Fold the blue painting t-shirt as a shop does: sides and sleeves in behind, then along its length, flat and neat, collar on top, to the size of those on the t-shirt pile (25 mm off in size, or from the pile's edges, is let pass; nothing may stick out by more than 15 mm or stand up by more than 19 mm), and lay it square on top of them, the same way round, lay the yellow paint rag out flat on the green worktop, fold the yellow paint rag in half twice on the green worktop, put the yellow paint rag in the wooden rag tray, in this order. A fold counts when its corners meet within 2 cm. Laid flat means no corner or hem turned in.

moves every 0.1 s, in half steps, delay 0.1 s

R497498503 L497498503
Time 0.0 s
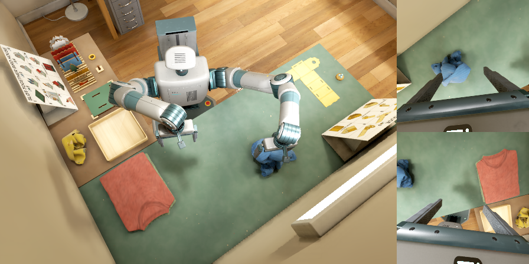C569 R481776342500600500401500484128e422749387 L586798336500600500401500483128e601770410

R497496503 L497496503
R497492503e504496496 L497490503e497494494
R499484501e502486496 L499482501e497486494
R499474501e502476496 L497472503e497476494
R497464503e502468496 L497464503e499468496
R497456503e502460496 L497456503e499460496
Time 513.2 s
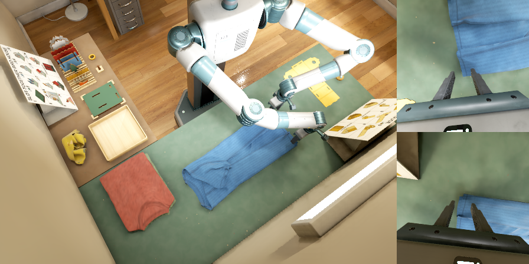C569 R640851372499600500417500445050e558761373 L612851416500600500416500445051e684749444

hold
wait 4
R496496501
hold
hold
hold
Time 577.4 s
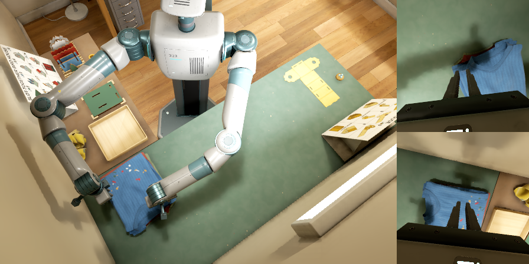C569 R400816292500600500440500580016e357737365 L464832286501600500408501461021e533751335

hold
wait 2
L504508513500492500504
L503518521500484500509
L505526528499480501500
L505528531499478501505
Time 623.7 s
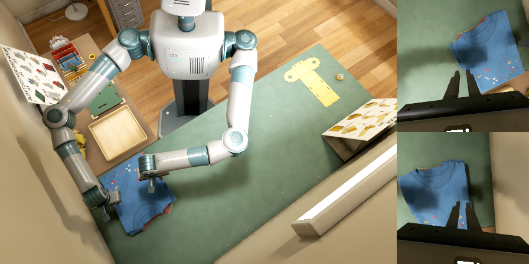C569 R405826281500600500402500481019e367742356 L456815310500600500403500478020e538743333

R511436479500538500500
R511440482500536500496
R510458490500526500500
R506476497
hold
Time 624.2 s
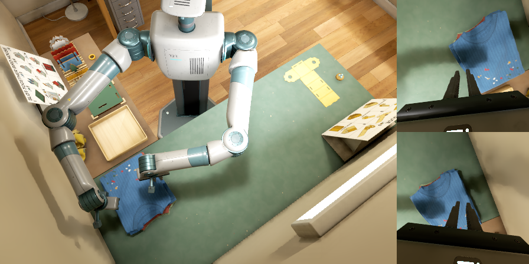C569 R406816278500600500400500503020e369738354 L456815310500600500403500478020e538743333

hold
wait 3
R506516519
R509534536500500500503
R512548549
R512550551500500500495
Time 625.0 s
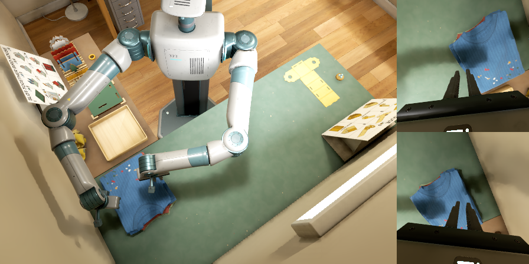C569 R407819281500600500400500504023e367740356 L456815310500600500403500478020e538743333

R514552553e482522516
R514556553
R514554553
R512556554
R514554553
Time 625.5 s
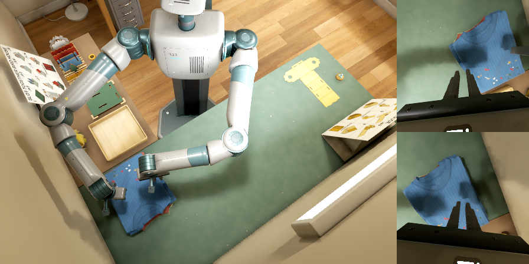C569 R409831292500600500400500504016e362745361 L456815310500600500403500478020e538742333

R515554549500500500503
R512556533
R508556517500500500495e509528495
R503558506
R501556504
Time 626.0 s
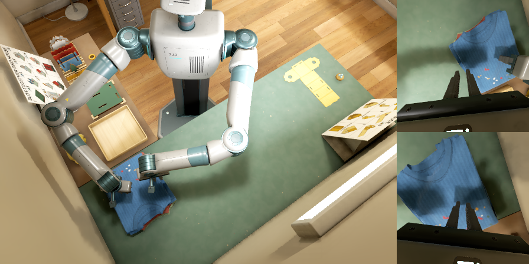C569 R411844299500600500400500504014e361751362 L456815310500600500403500478020e538743333

R500538503
R501512504
R501470504
R503438506
R506438521
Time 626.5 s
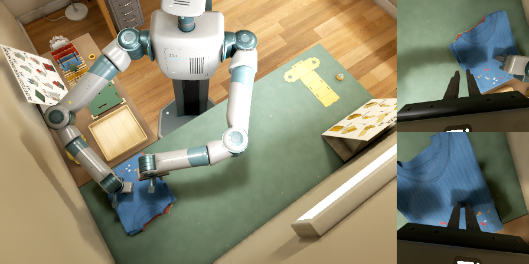C569 R411848299500600500400500504014e361751363 L456815310500600500403500478020e538743333

R511456541e481476512
R515476560
R515488563
R511510547
R506534527
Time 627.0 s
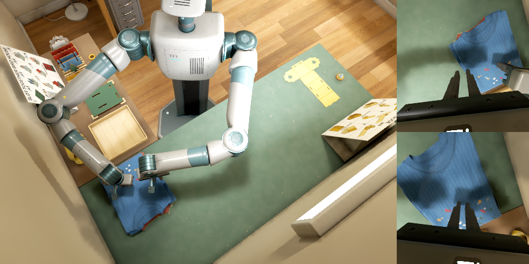C569 R413840308500600500400500504014e356748367 L456815310500600500403500478020e538743333

R504552510
R504556504
R503540503
R501512504
R500470503
